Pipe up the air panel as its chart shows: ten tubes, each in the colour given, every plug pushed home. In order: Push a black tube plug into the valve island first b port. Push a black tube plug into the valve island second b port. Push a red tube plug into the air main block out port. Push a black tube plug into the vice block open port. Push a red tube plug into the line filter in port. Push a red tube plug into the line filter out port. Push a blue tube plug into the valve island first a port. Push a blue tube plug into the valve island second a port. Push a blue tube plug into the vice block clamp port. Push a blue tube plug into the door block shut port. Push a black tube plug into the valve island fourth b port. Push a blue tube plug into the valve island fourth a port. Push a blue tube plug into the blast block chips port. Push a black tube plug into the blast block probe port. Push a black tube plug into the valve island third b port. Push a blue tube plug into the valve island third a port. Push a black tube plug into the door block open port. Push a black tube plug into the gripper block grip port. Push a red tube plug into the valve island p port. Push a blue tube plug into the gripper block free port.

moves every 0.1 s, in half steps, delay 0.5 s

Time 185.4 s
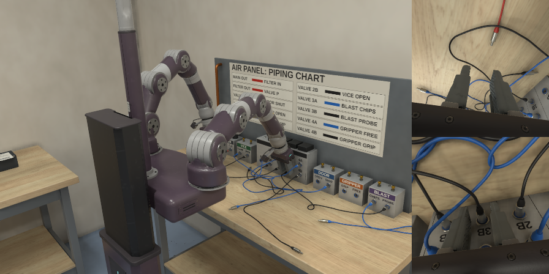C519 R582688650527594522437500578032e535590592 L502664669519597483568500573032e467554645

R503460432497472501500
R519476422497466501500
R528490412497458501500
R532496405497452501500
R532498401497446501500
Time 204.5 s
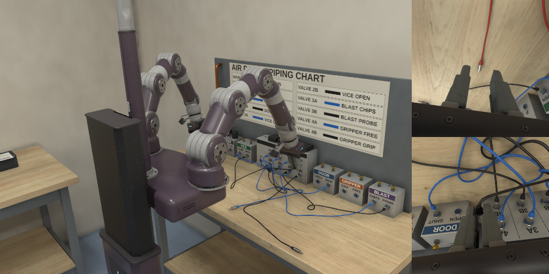C519 R586670623526593524431501573012e538564575 L487664688519597483568500573032e458557655

R507504492
R507504490
R509504490
R509504492501502498500
R509504492
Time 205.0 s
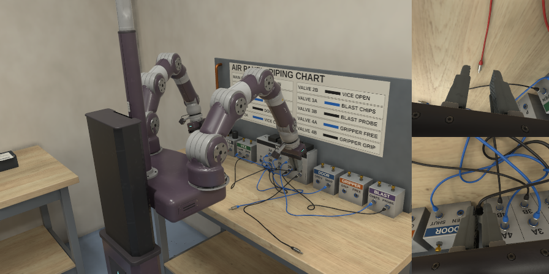C519 R587672622526593524432500574012e539565575 L487664688519597483568500573032e458557655

R509504492
R509504492
R509504490500500500500
R507506490500502500500
R507506492
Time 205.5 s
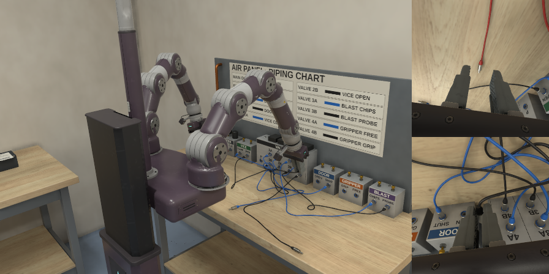C519 R589674620527593524433500574012e540566574 L487664688519597483568500573032e458557655

R509506492
R509504492
R509504492500502500500
R509504492
R511504493
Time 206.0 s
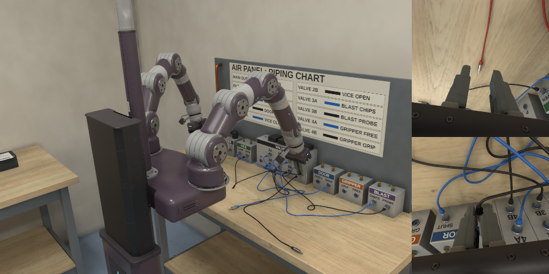C519 R591676619527593524434500575012e542568574 L487664688519597483568500573032e458557655

R509506490
R509506490501502498500
R509506492
R509504492
R511504493498500499500
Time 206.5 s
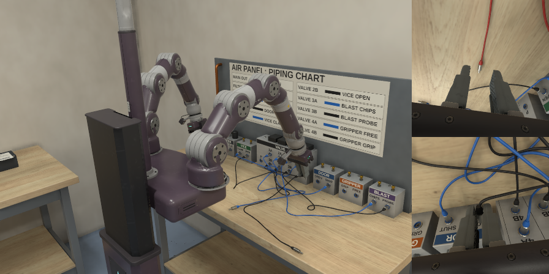C519 R593677618527593523435500576012e543570574 L487664688519597483568500573032e458557655

R499498497500500500500
R496494499
hold
hold
hold
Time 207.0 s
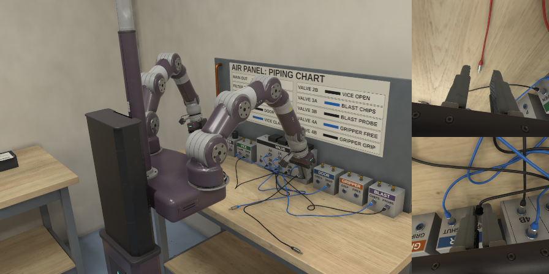C519 R595680617528593523436500577012e545571573 L487664688519597483568500573032e458557655

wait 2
R506498496498500499500
R508502494
R511506493
R509506492501500498500
R509506492
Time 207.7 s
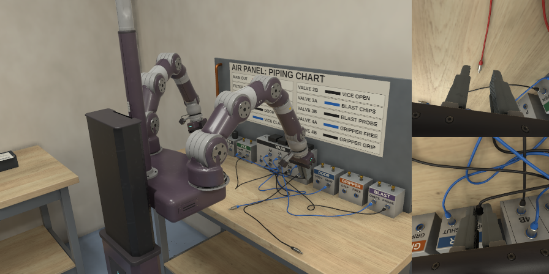C519 R595679617527593523436500577012e545571573 L487664688519597483568500573032e458557655

R511506493
R511506493498502499500
R511504493
R511506493
R511506493
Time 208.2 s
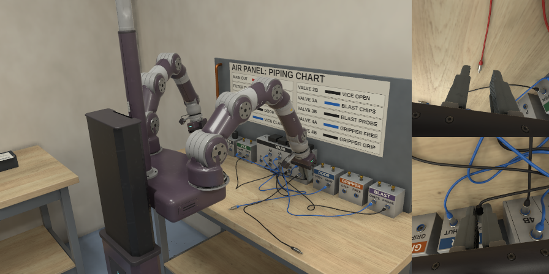C519 R597681616528593523436500577012e546573573 L487664688519597483568500573032e458557655

R509504492
R499496496500500500500
hold
hold
hold
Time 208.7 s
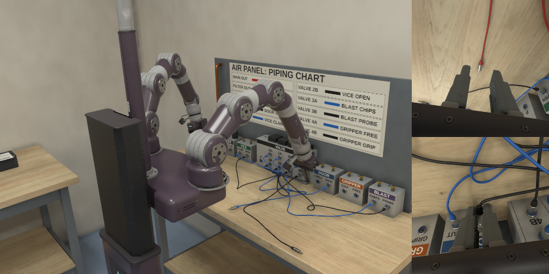C519 R599683616528593522437501578012e547575573 L487664688519597483568500573032e458557655

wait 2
R505506497501498498500
R507512498
R509516499
R509516499
R509516499
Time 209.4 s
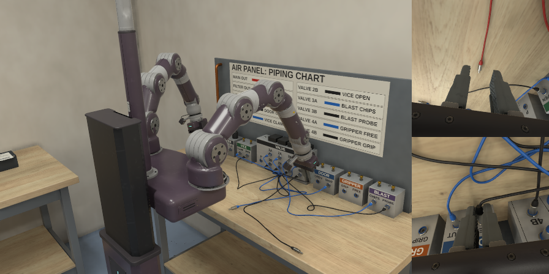C519 R599683616528594522437500578012e547575573 L487664688519597483568500573032e458557655

R509514499501498498500
R505508497
hold
R501500496
hold
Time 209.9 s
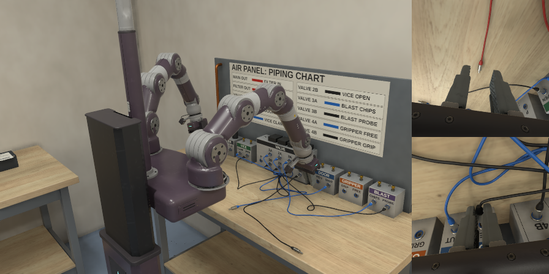C519 R600687616528593523437500578012e549578574 L487664688519597483568500573032e458557655

hold
hold
hold
hold
hold
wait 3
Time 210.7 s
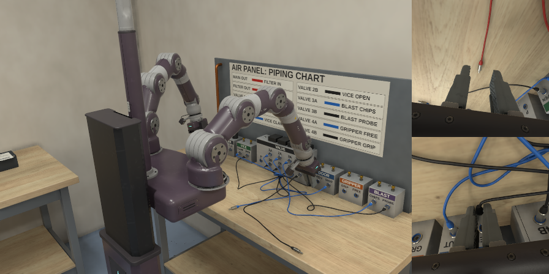C519 R601688617528593523436500577012e549581574 L487664688519597483568500573032e458557655

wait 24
R507496498
R512496502498502499500
R513498504
R513498506
R513498506
R513498504
R511498504
hold
hold
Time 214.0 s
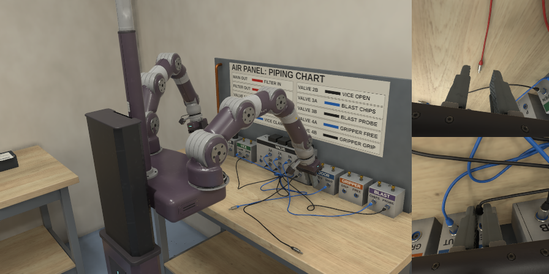C519 R603688618528593522437501578012e550582575 L487664688519597483568500573032e458557655

R513498504
R518498508503498497500
R520498511
R524496512504500495500
R524496512
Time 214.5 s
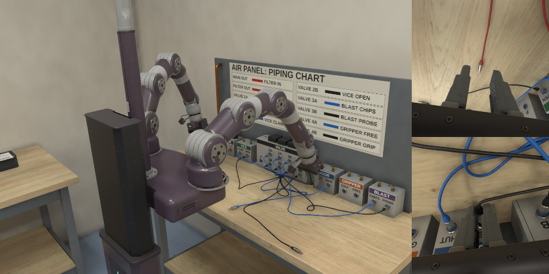C519 R604688619528594522437500578012e550584575 L487664688519597483568500573032e458557655

R518494508
R510494501502500494500
R507496498501500496500
R502496494501500498500
R498496493
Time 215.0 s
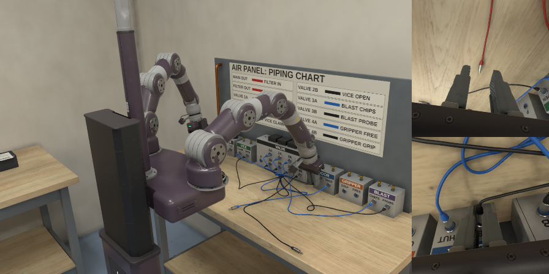C519 R605688620527594522437500577012e551586575 L487664687519597483568500573032e458558655

hold
R498496493
hold
hold
R499496496500500500500
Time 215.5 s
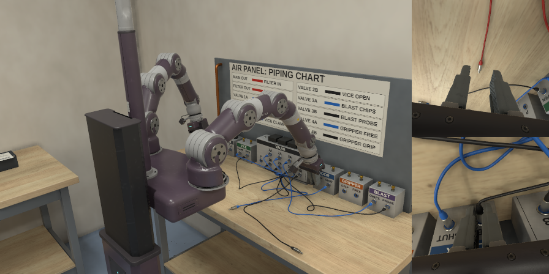C519 R606688620528593523437500578012e551585575 L487664688519597483568500573032e458558655

hold
hold
hold
R499498496500500500520
hold
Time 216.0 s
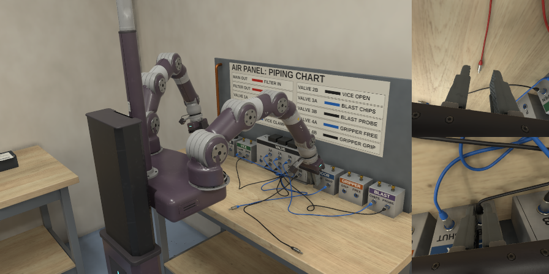C519 R606688620528593523437500578012e551585575 L487664688519597483568500573032e457557655

hold
hold
R498498499
R489482488498500499500
R478462472498504499500
R467454452496518505500
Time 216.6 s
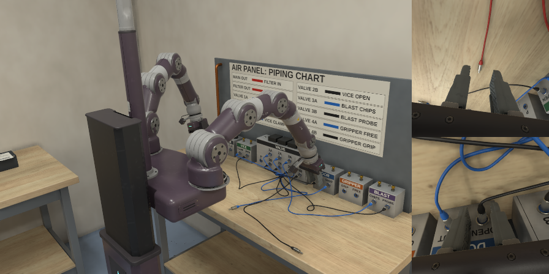C519 R606688620528593523438499578032e551585575 L487664687519597483568500573032e458557654

R461458433492532512500
R460472416491546516500
R462486404491558520500
R463496400493566521500
R461500399494570517500
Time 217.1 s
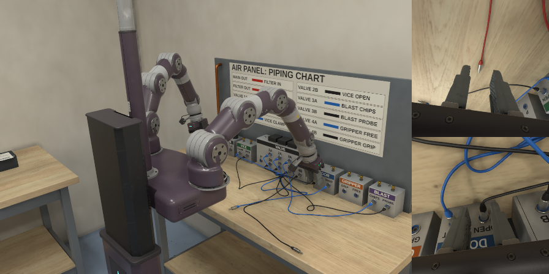C519 R604685618528593522438500579032e549580574 L488664688519597483568500573032e458557655

R460500401496572511500
R460500403498572506500
R458498401498572499500
R457498400497570495500
R452498394495570490500
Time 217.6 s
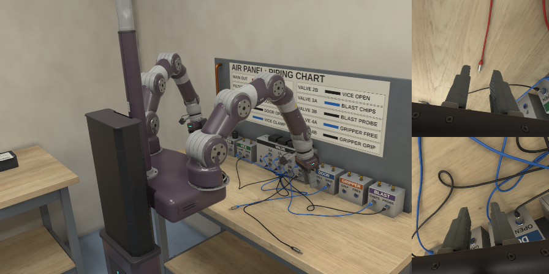C519 R594679596521598506477499597032e546567567 L487664688519597483568500573032e458557655

R449498391490568486500
R451498396489556488500
R455498404492542493500
R455500399495524496500
R453504392496510499500
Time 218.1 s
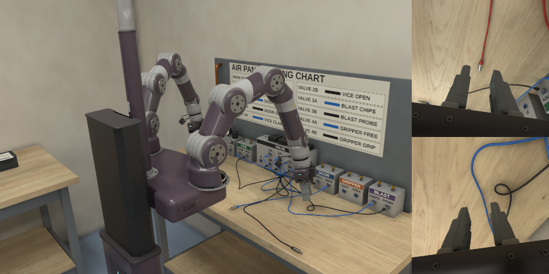C519 R584679571517598493540500591032e544561558 L487664687519597483568500573032e458557655

R450510387
R452514394
R462522421
R477528453
R492520480e501520492
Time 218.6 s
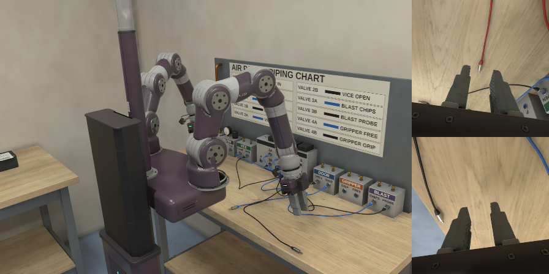C519 R572678545519596479575499566032e534559545 L487664688519597483568500573032e458558655

R496508492e503508499
Re500502500
hold
hold
R499514496500502500500
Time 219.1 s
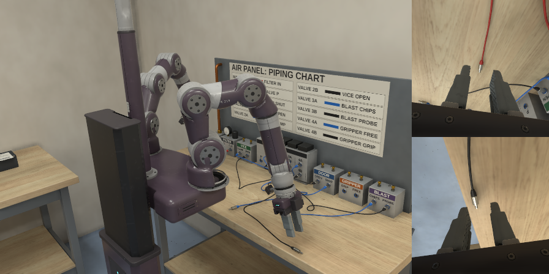C519 R561683522519596478576500565032e526563532 L487664687519597483568500573032e458558655

R501532492500506500500e519526500
R499542489e521536498 Le500500500
R499542491501504498500e515538499 Le500498500
R500532494
R499520496
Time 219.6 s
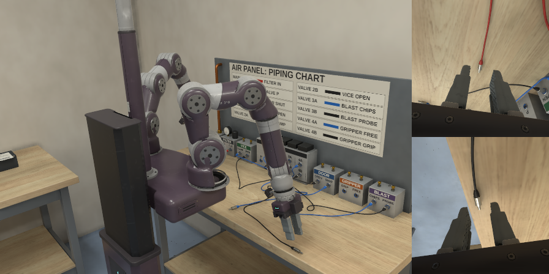C519 R561684521519596478576500565032e526564531 L487664687519597483568500573032e458558655

R499512496500500500500
R499508497
R498504499
R500502500
hold
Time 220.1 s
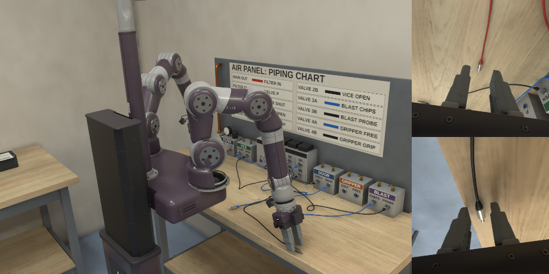C519 R561694520518596477579500562032e531572531 L488664687519597483568500573032e458558655

hold
R497502501501500498468
R497500503
R497500503e504500501
hold
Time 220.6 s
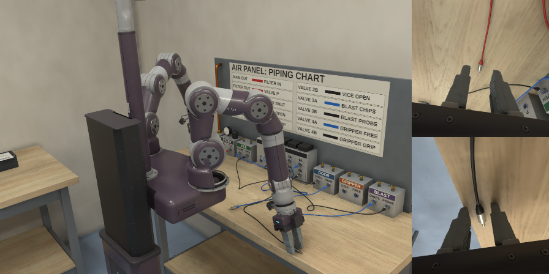C519 R561696519518596477579500562033e531574531 L487664687519597483568500573032e458558655

hold
hold
hold
hold
hold
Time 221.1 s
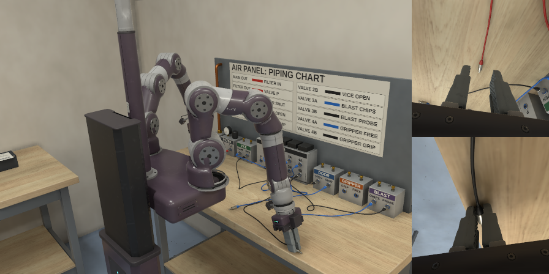C519 R561696520519595477579500562012e531574531 L487664687519597483568500573032e458557655

R501472503
R506442508
R517422520
R529416534
R544420552
R555430564501494503500
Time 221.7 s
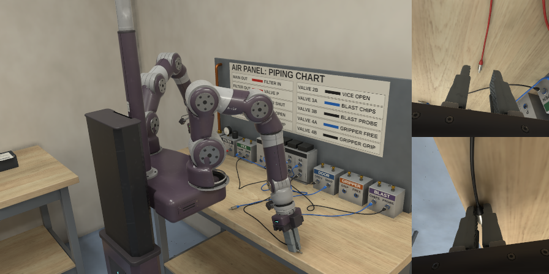C519 R561696520519595477579500562012e531574531 L487664687519597483568500573032e458557655

R565446573504478506500
R569458581510460509500
R569476581511446512500
R569488579510438514500
R569494581509432511500
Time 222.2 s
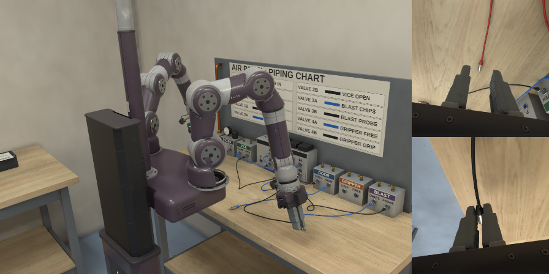C519 R567677527519595477579499562012e534556536 L487664687519597483568500573032e458557655

R566498582506428508500
R564502582503428503500
R562504581503428497500
R560512580503428490500
R558522580502428486500
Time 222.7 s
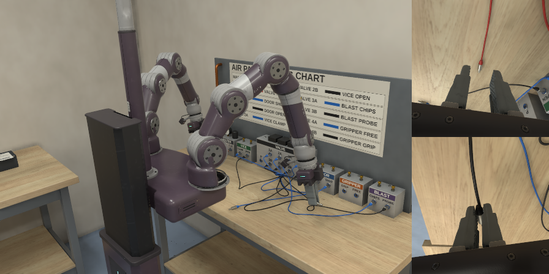C519 R585669548516598489551501586012e546549545 L487664687519597483568500573032e458557655

R558536580506430481500
R558548580509432478500
R555554570511444480500
R549554558509460486500
R538546539507478492500
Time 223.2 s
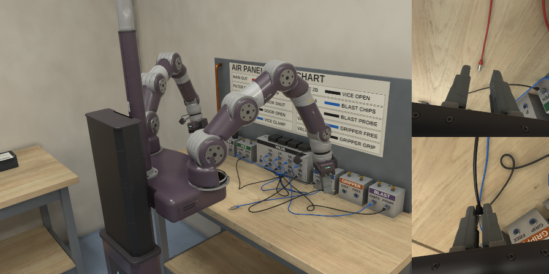C519 R602670569516599501488500599012e553557552 L487664687519597483568500573032e458557655

R526534525503490497500
R513518513
hold
R500498500
hold
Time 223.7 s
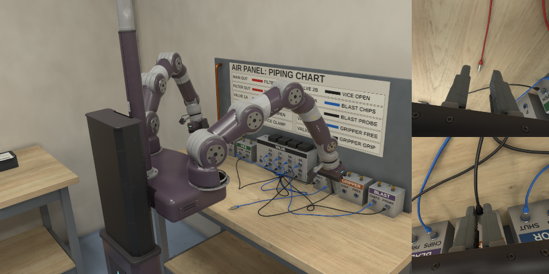C519 R617683588525595518440501580012e560575559 L488664688519597483568500573032e458557655

hold
R502498501
R507498504502500501500
R510498507
R511498510
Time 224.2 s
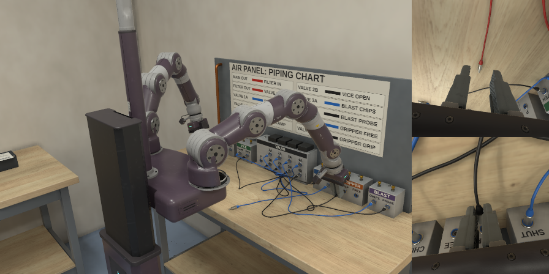C519 R620688592526594520437500577012e562582560 L487664687519597483568500573032e458557655

R511498510501500498500
R510498509
R508496507
hold
hold
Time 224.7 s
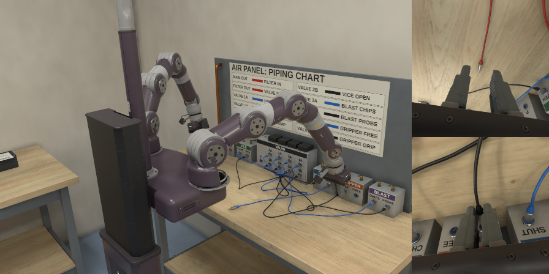C519 R622689593525595521437500577012e563583560 L487664687519597483568500573032e458557655

hold
R509496505
R513496511503500497500
R519496514504500495500
R522496517
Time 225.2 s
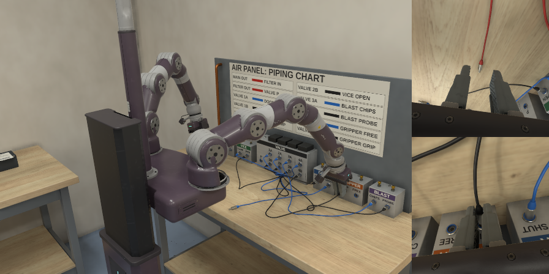C519 R624689595525595521437500577012e563586561 L487664687519597483568500573032e458557655

R522496517504500495500
hold
R508496507
R503496503501500496500
R500498500501500498500
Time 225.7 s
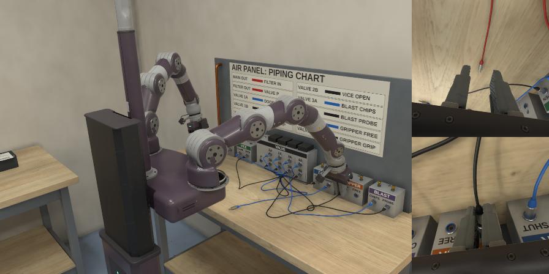C519 R624689595525595521437500577012e563587561 L487664687519597483568500573032e458557655

R497498497
hold
hold
R495498496500500500500
R493498496
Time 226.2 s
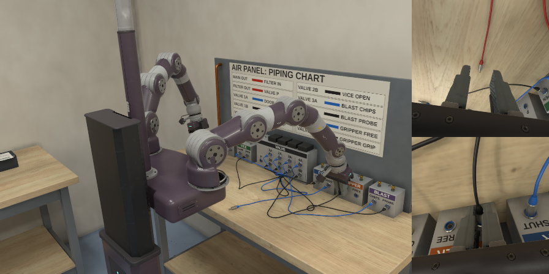C519 R625689596526594521437500578012e563588561 L487664687519597483568500573032e458557655

hold
hold
R497496497500500500500
hold
hold
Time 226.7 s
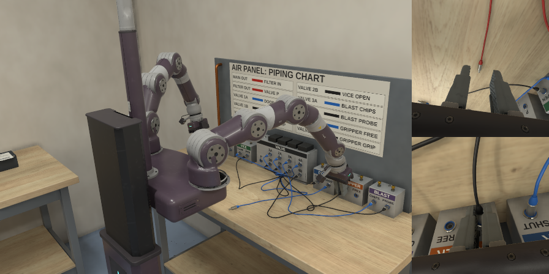C519 R625689596526594521437500578012e563587561 L488664688519597483568500573032e458557655

hold
R497496497500500500520 L514522483499498497500
R493494496 L533548469497498497500
R483476488500498500500 L548568455494496494500
R468458481499492502500 L556578449492494491500
R445442482499474502500 L548568456494494492500
R423438486497456501500 L531546468497496495500
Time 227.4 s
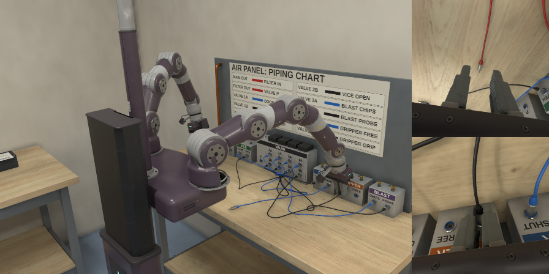C519 R625689596526594521437500578012e563587561 L488664688519597483568500573032e458557655

R404442490497440501500 L516522484499498496500
R396452496497432501500 L504504493
R398464499497428501500
R399472501497426503500
R403480500497426503500
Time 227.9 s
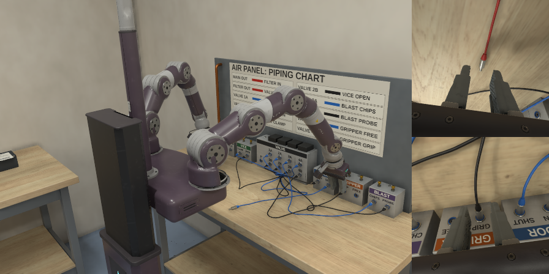C519 R619681593524594523431500572032e560576559 L499681677524595478566501575032e466568657

R404486497497426501500
R407490495499426502500
R409492496497426501500
R409494494497426501500
R411496495497428501500
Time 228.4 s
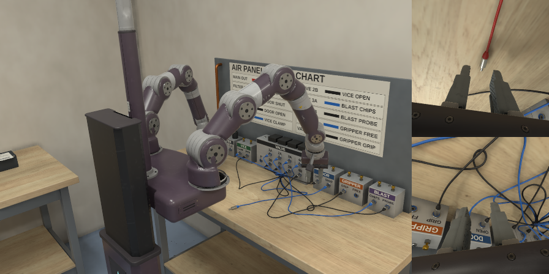C519 R594670593508595531402501520032e551559556 L502683675526594478565500576032e468571657

R412496493497426501500
R413496491498426499500
R411494490498426499500
R411496490498426499500
R409496490498428499500
